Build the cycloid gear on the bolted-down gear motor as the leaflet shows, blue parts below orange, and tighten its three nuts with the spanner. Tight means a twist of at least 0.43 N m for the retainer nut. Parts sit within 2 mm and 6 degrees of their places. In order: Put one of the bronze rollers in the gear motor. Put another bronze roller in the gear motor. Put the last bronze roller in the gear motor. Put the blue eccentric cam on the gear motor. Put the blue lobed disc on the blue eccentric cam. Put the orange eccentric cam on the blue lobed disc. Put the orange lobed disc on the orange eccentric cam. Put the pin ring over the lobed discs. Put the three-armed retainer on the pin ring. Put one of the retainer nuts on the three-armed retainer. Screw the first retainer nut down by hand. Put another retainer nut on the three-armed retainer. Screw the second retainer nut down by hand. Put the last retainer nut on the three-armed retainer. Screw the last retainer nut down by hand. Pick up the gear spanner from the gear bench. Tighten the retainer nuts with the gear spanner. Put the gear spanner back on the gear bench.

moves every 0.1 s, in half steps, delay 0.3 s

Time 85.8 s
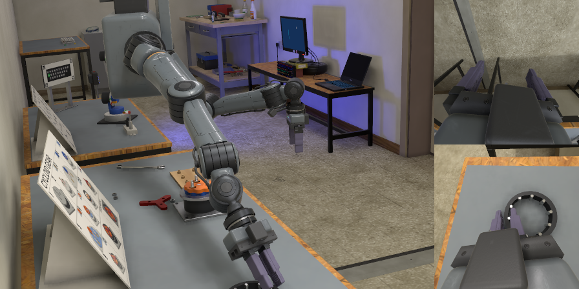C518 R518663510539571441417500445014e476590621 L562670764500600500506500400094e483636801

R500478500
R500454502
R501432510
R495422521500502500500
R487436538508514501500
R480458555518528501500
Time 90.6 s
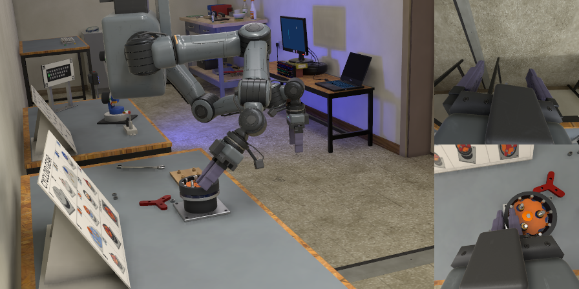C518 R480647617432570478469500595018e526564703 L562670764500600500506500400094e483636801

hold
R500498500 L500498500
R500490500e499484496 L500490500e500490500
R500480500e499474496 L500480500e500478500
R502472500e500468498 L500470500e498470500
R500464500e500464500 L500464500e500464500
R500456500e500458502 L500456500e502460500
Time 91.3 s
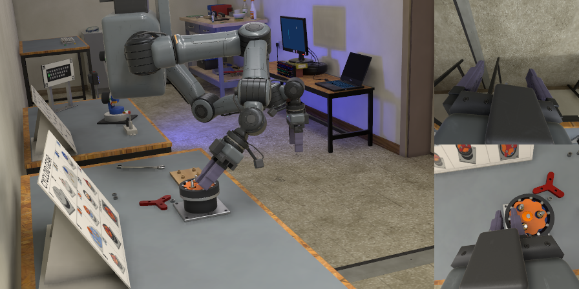C518 R480645617432570478469499595020e526562702 L562669764500600500506500400094e483635801

R500450500e500456502 L500450500e502458500
R500452500e500456502 L500452500e502458500
R500458500e500458500 L500458500e500458500
R500460500e500460498 L500462500e500458500
R500460500e500460498 L500460500e500458500
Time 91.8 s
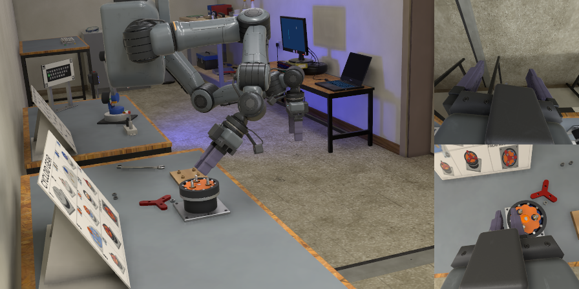C518 R480634617432570478469500595020e526552703 L562658764500600500506500400094e483625801

R500460500e500460500 L500458500e500460500
R500462500e500462500 L500460500e500462500
R500460500e500460500 L500460500e500462500
R500460500e500462500 L500462500e500462500
R500462500e500462500 L500464500e500462500
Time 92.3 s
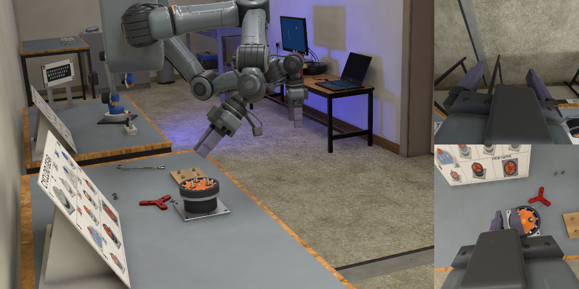C518 R480623617432570478469500595020e526540703 L562646764500600500506500400094e483613801

R500462500e500462500 L500462500e500462500
R500464500e500462498 L500462500e500462500
R500462500e500462500 L500462500e500462500
R500462500e500462500 L500462500e500462500
R500462500e500462500 L500462500e500462500
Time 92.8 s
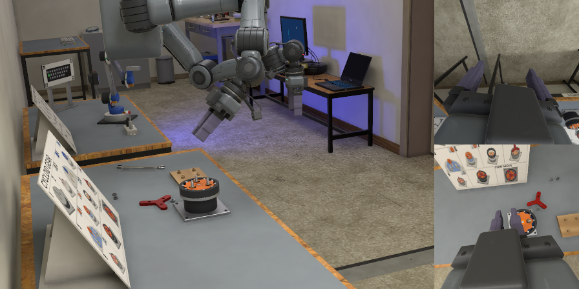C518 R480612617432570478469500595020e526529703 L562635764500600500506500400094e483602801

R500464500e500464498 L500464500e500462500
R500464500e500464498 L500464500e500462500
R500462500e500462500 L500464500e500462500
R500462500e500462500 L500462500e500462500
R500464500e500464498 L500464500e498462500
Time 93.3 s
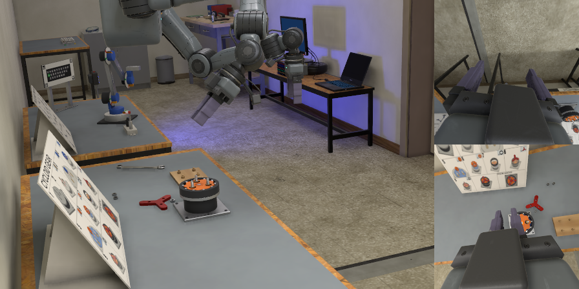C518 R480601617432570478469500595020e526519703 L562625764500600500506500400094e483592801

R500472500e501466496 L500470500e496462499
R500480500e501474496 L500480500e498470498
hold
hold
hold
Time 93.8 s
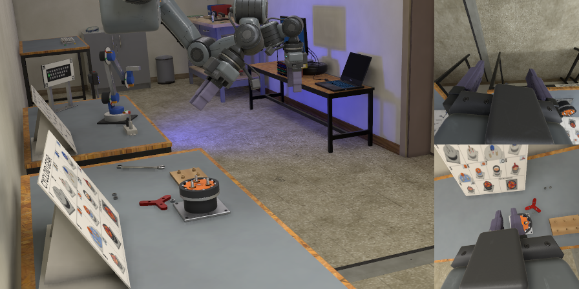C518 R480591617432570478469499595020e526508702 L562615764500600500506500400094e483581800

hold
R500498500
hold
B502502497
B505505490
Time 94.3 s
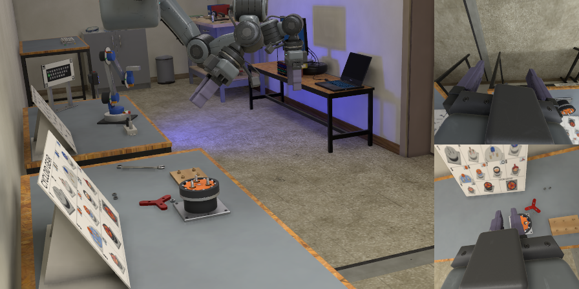C518 R480590617432570478469499595020e526507702 L563614764500600500506500400094e483579800

B509509481
L500498500 B514514471
B519518463
B523521455
B527524448
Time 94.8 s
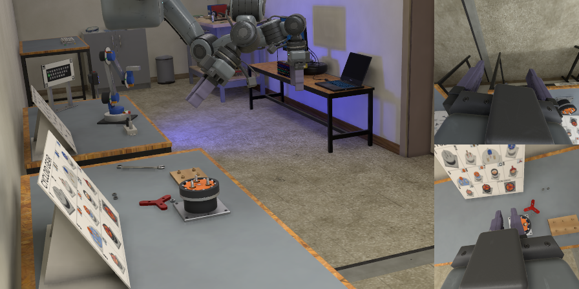C518 R477590618431570481473500596020e526507701 L565614761500600500502500400094e486579801

B530528441
B533530435
B536532431
B538534427
B539535424
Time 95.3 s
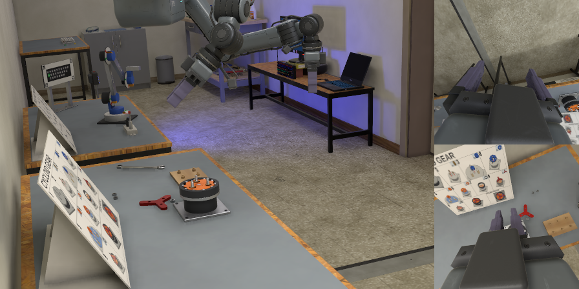C518 R463590624429570495493499600020e528507697 L578614747500600500482500402094e506579802

B541535422
B541536421
B541536421
B540535422
B539534425
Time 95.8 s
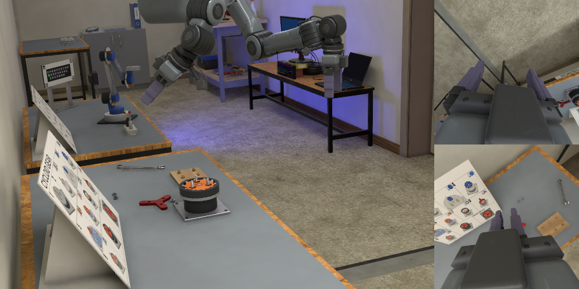C518 R445590638431570516522499598020e528507689 L591614723500600500454500411094e538579796

B537533428
B535531433
B532529438
B528526444
B525523451
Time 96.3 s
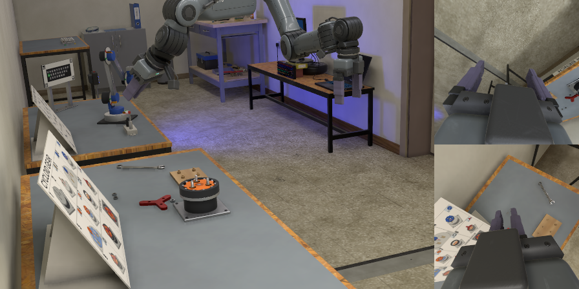C518 R432590657438570535549499587020e526507682 L596614696500600500430500428094e567579781

B521519459
B516516467
B512512476
B507507485
B503503494
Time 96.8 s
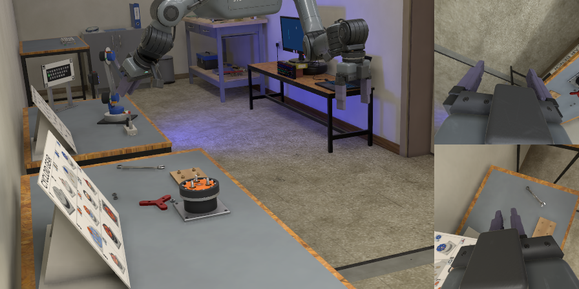C518 R427590671446570546565499576020e524507677 L595614678500600500418500443094e584579766

hold
hold
hold
hold
R506532487498494488512
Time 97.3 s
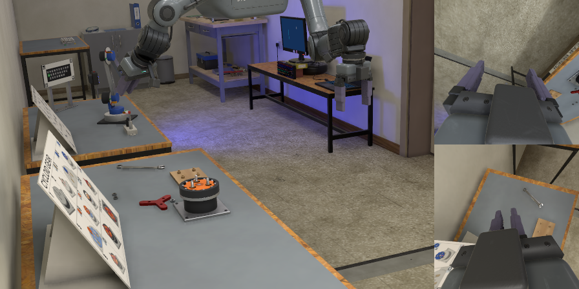C518 R426590674448570548568500574020e523507676 L595614674500600500416500446094e588579762

R514566474494486475500
R519586465491480469500
R522596458489476465500
R522602458489474463500
R522602456487474464500e450528477
R524602456485474466500
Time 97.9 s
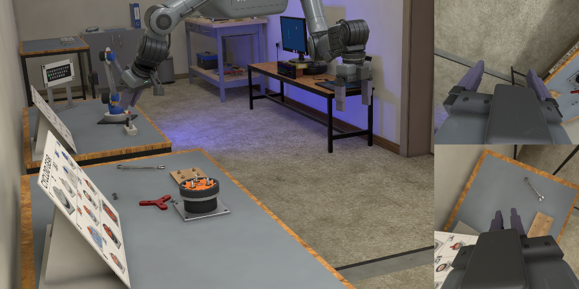C518 R429603669455579541560492580020e519510673 L595614674500600500416500446094e588579762

R524600456483472466500
R524600458481470468500
R522598456480470471500
R522594456480472471500
R521588461480474475500e461580508
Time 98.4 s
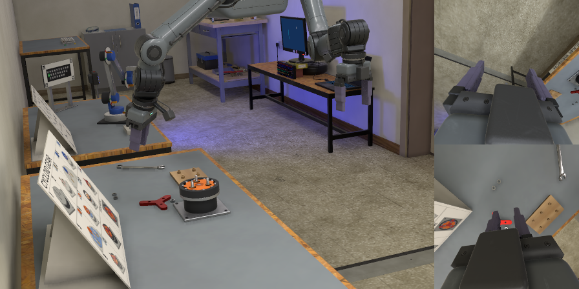C518 R435631657477595522534487593032e506520668 L595614674500600500416500446094e588579762

R514572472485480482500e481584519
R512554486490488489500e491564520
R505528491e496532511
hold
hold
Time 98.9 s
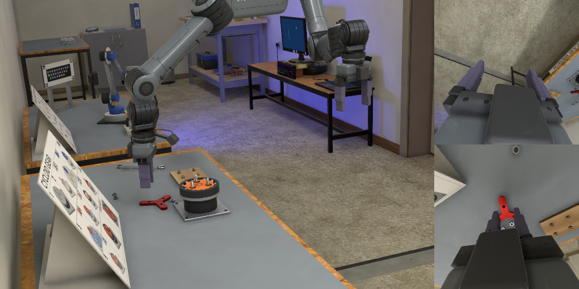C518 R441656647497600503508498600032e495539669 L595614675500600500416500446094e588579762

hold
hold
R500518498500498498500
R498536498e483532511
R498540500e490542518
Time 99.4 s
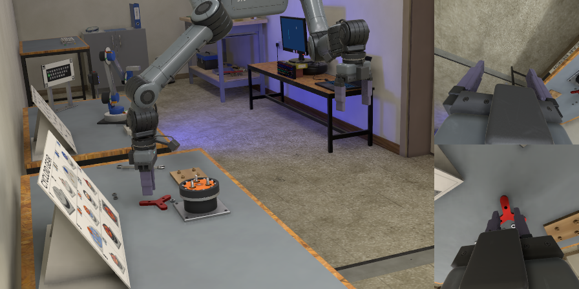C518 R441659645499600500506500600032e494543670 L595614674500600500416500446094e588580762

R500534500
R502520500
R500508500
hold
hold
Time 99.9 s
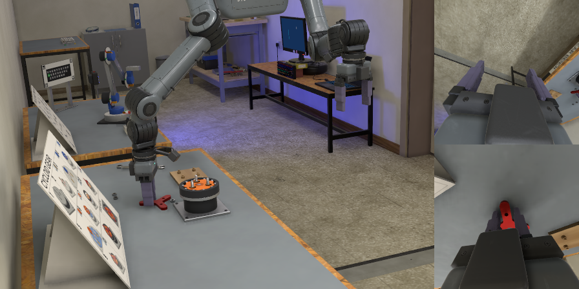C518 R441668645500600500505500600032e492551673 L595614675500600500416500446094e588579762

hold
R500500498500500500468
hold
hold
hold
hold
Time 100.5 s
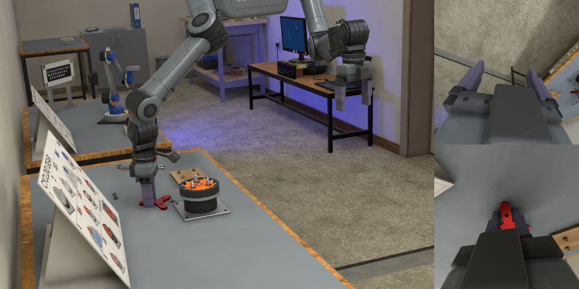C518 R441668645500600500505500600032e491551673 L595614674500600500416500446094e588579762

hold
hold
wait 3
R500476500
R500450500
R502426500
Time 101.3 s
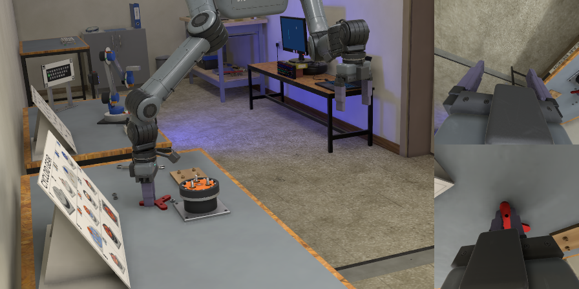C518 R441668645500600500505500600019e491551673 L595614674500600500416500446094e588579762

R504412497500498500500
R520414487500490500500
R539426476502478500500
R556454466502458500500
R569478460500442500500e542486512
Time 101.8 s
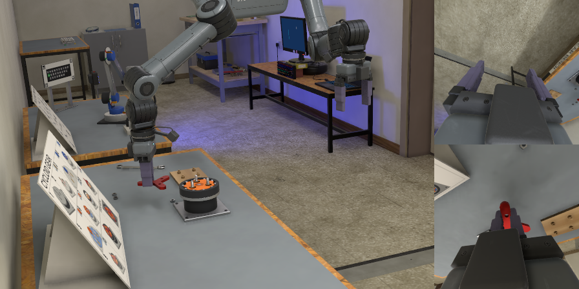C518 R442651644500600499504501600019e498543671 L595614674500600500416500446094e588579762

R578492454500434500500
R584496449500434500500
R582498452500438500500
R572500455500444500500
R550510468500462498500
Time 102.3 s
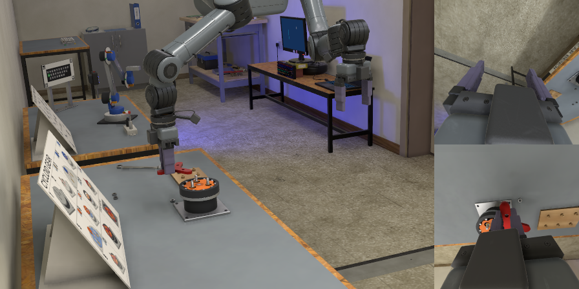C518 R460641634500600500456500590019e510536673 L595614674500600500416500446094e588579762

R530518482500478498500
R511514492
hold
hold
R500500500500500500500
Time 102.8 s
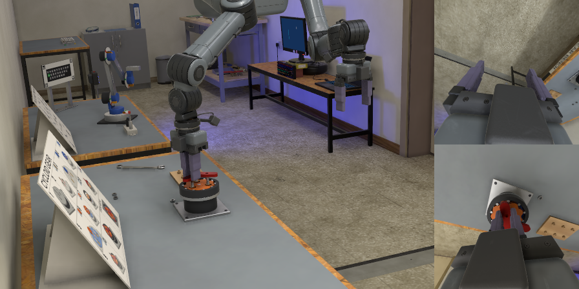C518 R475644625500600500426500567019e514539676 L595614674500600500416500446094e588579762

R500500500
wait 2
R498500500
R498504500
R498508500
R500512500
R500518500
R498524502500500502510
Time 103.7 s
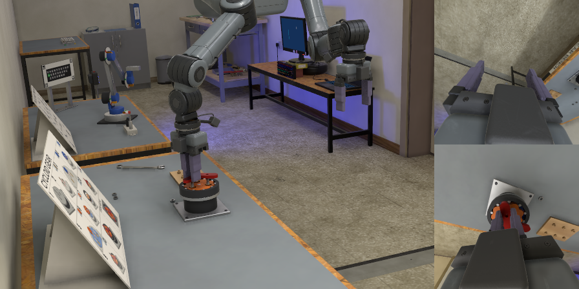C518 R474644625500600500426500567019e513540676 L595614674500600500416500446094e588579762

R498516500500500500506
hold
hold
hold
hold
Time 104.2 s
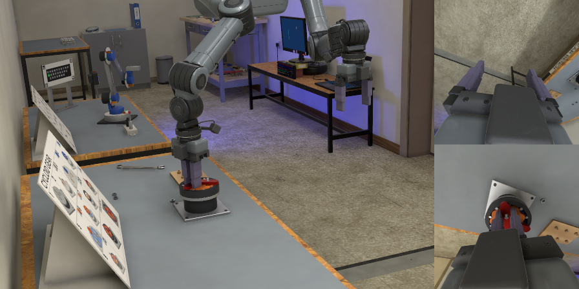C518 R474649625500600500426500567019e512542676 L595614674500600500416500446094e588579762

hold
hold
R498472502
R489448510500502502500
R462454528500506500500e514476498
R432474548500508500493e497490494
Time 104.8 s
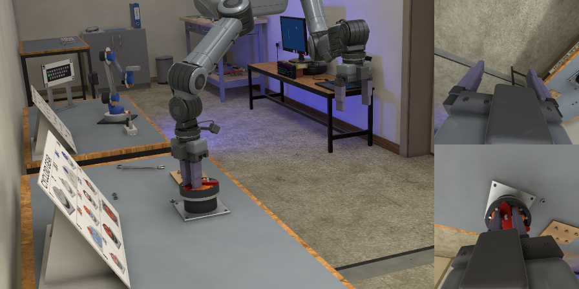C518 R474648625500600500426500567025e511542676 L595614674500600500416500446094e588579762

R414488559500510500500e483504492
R410498562500512500500e473514492
R410502564500512500500e466518491
R410500562500510500500e458518488
R410500562502510500500e451514485
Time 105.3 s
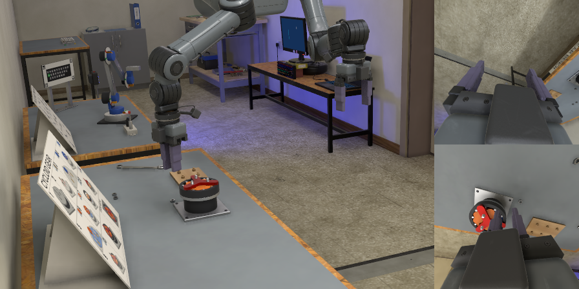C518 R458639636500600500431500572024e513539675 L595614674500600500416500446094e588579762

R410500562502512502500e442498478
R410500562500512500500e436496479
R412502561500510500500e431510486
R414514561500512500500
R422528558500512500500
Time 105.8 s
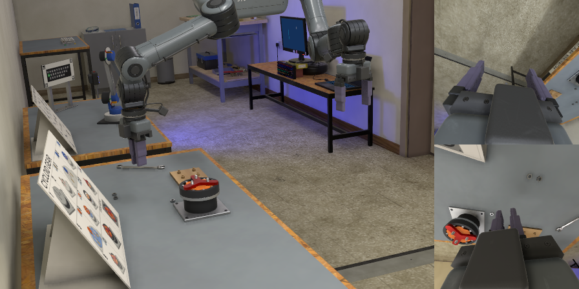C518 R433640653500600500439500579018e500542671 L595614674500600500416500446094e588580762

R443556539
R469580521500502500500
R489576510e479546525
R498558502
R502532498
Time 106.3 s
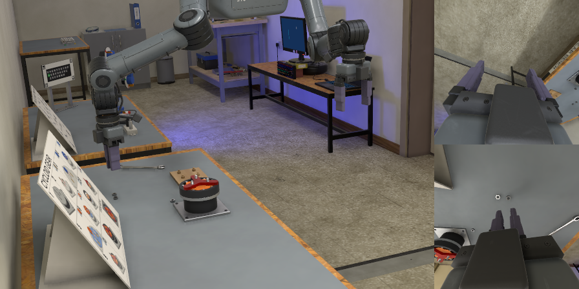C518 R413649667500600500446500584018e482549670 L595614674500600500416500446094e588580762

hold
R500500500
hold
hold
R498516498
R495532497502498500500
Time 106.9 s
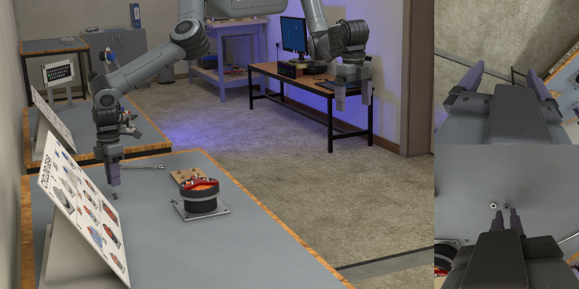C518 R413660668500600500446500584018e478556674 L595614674500600500416500446094e588579762

R496536499
R498532498
R500520498
R500508500
hold
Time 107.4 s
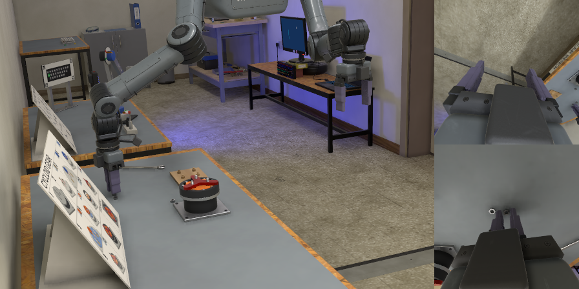C518 R412666667500600501445499584018e475559676 L595614674500600500416500446094e588579762

hold
R500500500500500500482
hold
R500500500
hold
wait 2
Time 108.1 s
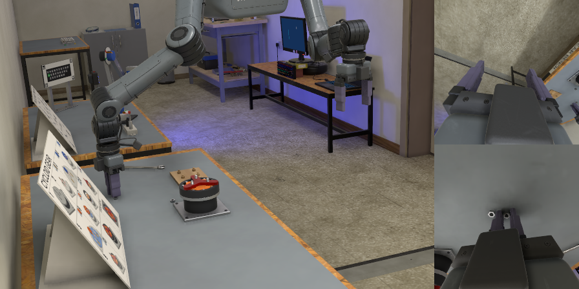C518 R412668667500600501445499584018e475560677 L595614674500600500416500446094e588579762

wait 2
R500478500
R502452500
R511430494
R525422488500498500500e539458476
R549434475500484500500e556460482
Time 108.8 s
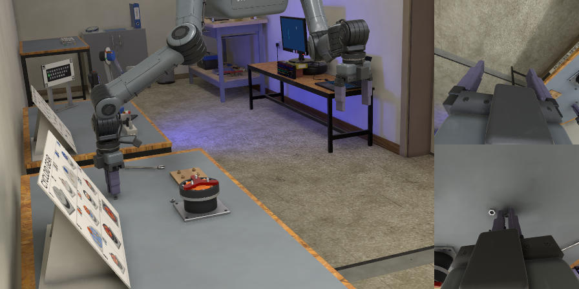C518 R412664667500600500445500584012e475560677 L595614675500600500416500446094e588579762

R571454463500470500500
R587474459502466500500
R591486456502466500500
R592488454500468500500
R594488454500468500500
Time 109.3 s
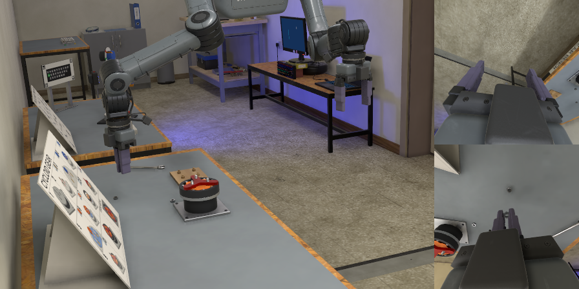C518 R425648661500600500433500574012e489550672 L595614674500600500416500446094e588579762

R594488454500468500500e565478515
R592490454500468500500e559476516
R592488452500468500500
R592488454500468500500
R587490457500470498500
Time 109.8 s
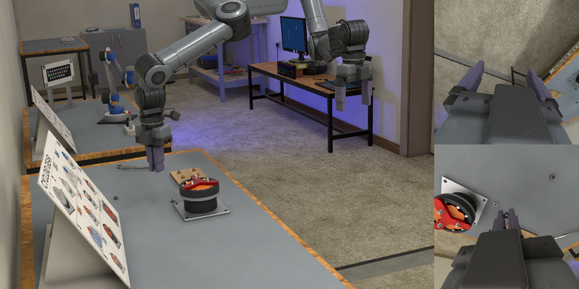C518 R451644648499600500413499550012e510546676 L595614674500600500416500446094e588579762

R577494462500474498500
R555504472498482500500
R532514485498490500500
R514512496500494500500
R502504498
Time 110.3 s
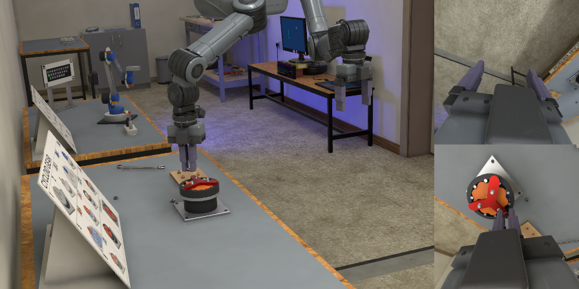C518 R474642636500600500403500524012e522541681 L595614674500600500416500446094e588579762

hold
hold
hold
R500504500
R500506500502500498500
R500508500
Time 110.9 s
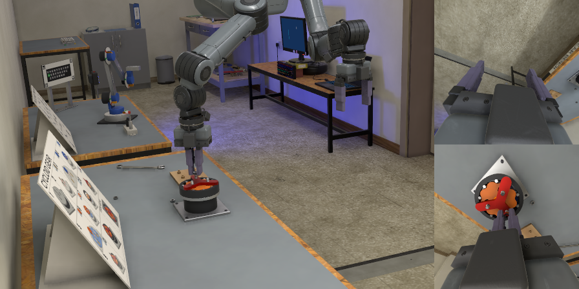C518 R477644635500600500402500521012e523542682 L595614674500600500416500446094e588579762

R500510500500508500500
R500506502500546500500
R500504500500588500500e493472483
R500506500500606500500
R500506500500610500500
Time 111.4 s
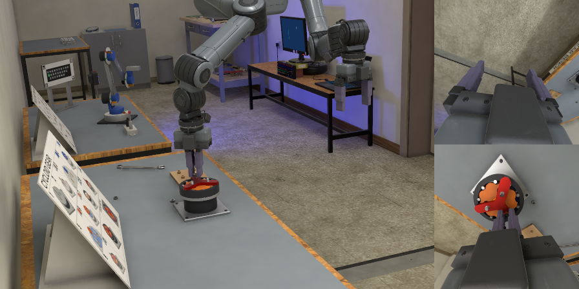C518 R477645635500600501404500528012e522543682 L595614674500600500416500446094e588579762

R500506500500610500500e487464480
R500506500500610498500
R500506500498610498500
R500506500498610500500e493482491
R500506500500610500500e498496498
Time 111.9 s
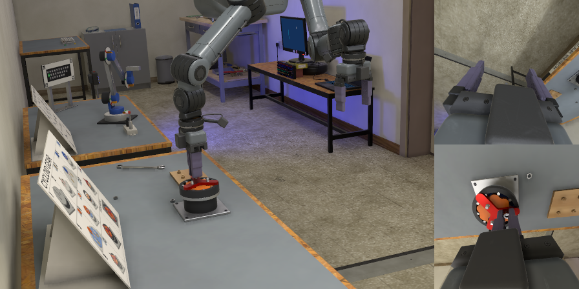C518 R477645635501600501472500596012e520534677 L595614674500600500416500446094e588579762

R500504500500602500500e500498500
R500500500500562500500
R500496500500522500500
R500494500
hold
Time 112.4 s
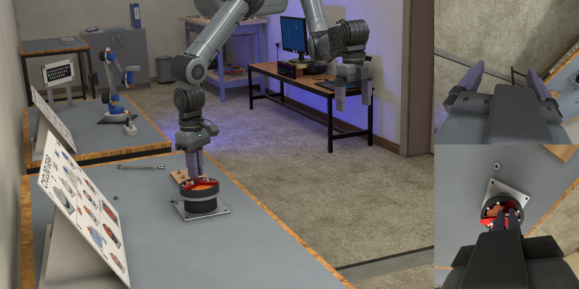C518 R477645635501600499564500577012e518529675 L595614674500600500416500446094e588579762

hold
R500498500500500500510
R500500500500500500504
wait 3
R498502502
R489506510
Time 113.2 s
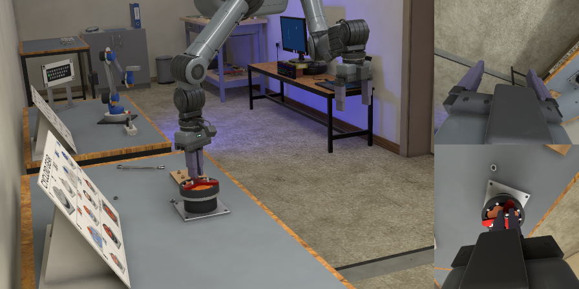C518 R477645635501600499567500574016e518528674 L595614674500600500416500446094e588579762

R482510515
R481508509
R489502496
R517500475
R536498458
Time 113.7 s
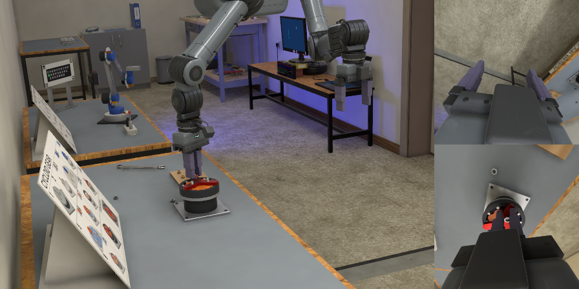C518 R474647637501600499567500574016e517529674 L595614674500600500416500446094e588579762

R540498470e518508512
R520498497e525514519
R488500528e516508512
R464502542
R464502530
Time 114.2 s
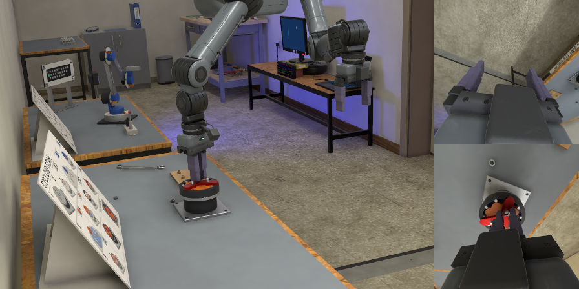C518 R479647633500600500567500574016e518530675 L595614674500600500416500446094e588579762

R480502503
R512500472
R538500458
R538498470
R523498493
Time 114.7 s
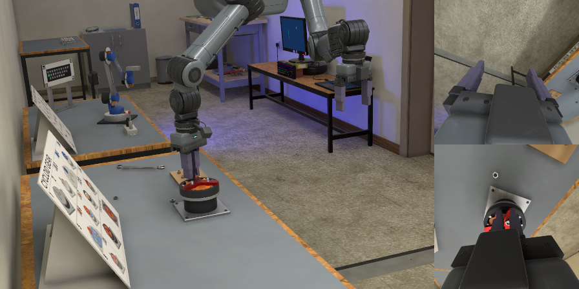C518 R473647637501600499567500574016e518532675 L595614675500600500416500446094e588579762

R490500528
R464502544
R464504530
R480502503
R514500472
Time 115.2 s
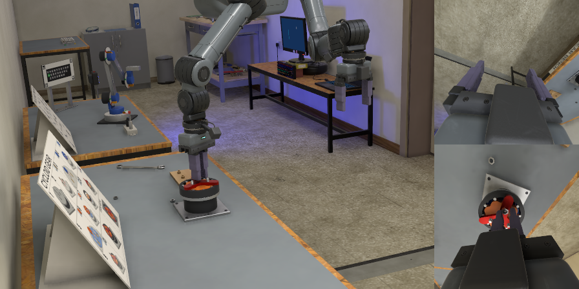C518 R478646634500600498567501574016e520532676 L595614674500600500416500446094e588579762

R538498458
R540498468
R523498495
R488500528
R462502544e500498500
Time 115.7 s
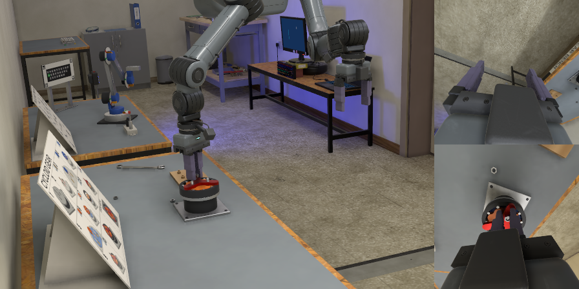C518 R477647635500600500567499574016e518532676 L595614675500600500416500446094e588579762

R460502532
R480502503
R514500472
R538498458
R540498468
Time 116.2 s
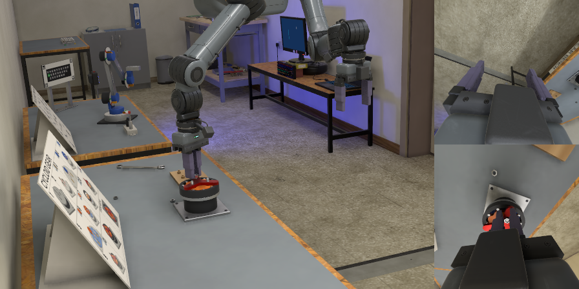C518 R474647638500600499567500574016e519532676 L595614674500600500416500446094e588579762

R521498495
R488500528
R462502544
R462502532
R480502503
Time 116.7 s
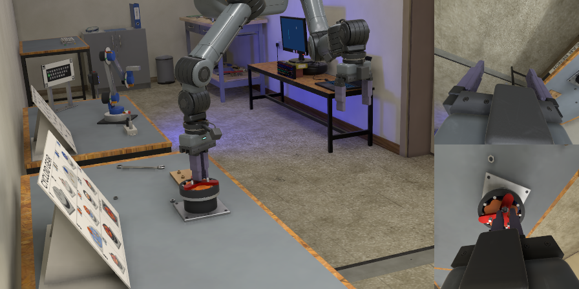C518 R480647633501600499567500574016e519532676 L595614674500600500416500446094e588579762

R512502472
R536498458
R540498468
R523498493
R488500528
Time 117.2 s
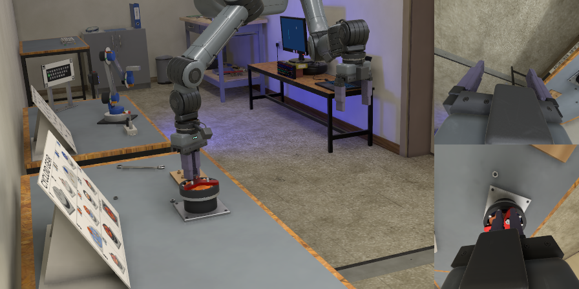C518 R474647636501600500567499574017e518533676 L595614675500600500416500446094e588579762

R462502542
R464502530e489500494
R480502501
R514500472
R538498458
